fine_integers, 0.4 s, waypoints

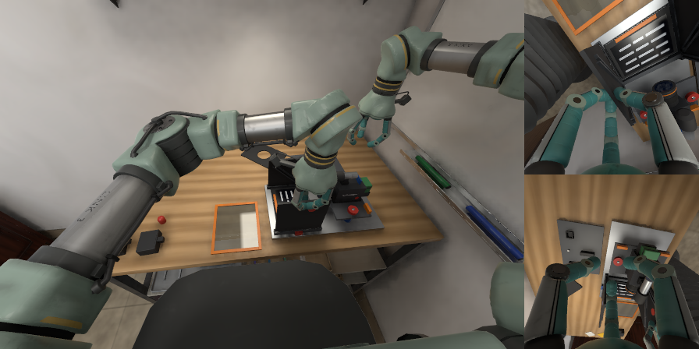R 570 -372 990, 0 0 -100, -94 34 0, 40, tips 0 -28 147, 24 14 147, -24 14 147. L 378 -150 944, 0 0 -100, 100 0 0, 1, tips 0 12 145, 6 -4 145, -5 -4 145. Base. Head -6 46. Camera 107 -11 1345, 69 -7 -72, -10 -100 0
56981,-37243,99009,18078,-25693,-33,3971,0,-2771,14693,2390,1420,14670,-2422,1416,14662,37814,-14998,94440,22168,22248,21,109,0,1192,14542,582,-430,14470,-490,-423,14522,0,0,0,-996,7987

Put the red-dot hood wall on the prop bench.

56986,-37238,99006,18079,-25692,-31,4013,0,-2767,14697,2419,1438,14680,-2456,1425,14672,38908,-4517,99255,22440,20871,929,1495,0,-680,13379,-1605,973,12678,1791,1059,12601,-4,-6,-4,-996,7962
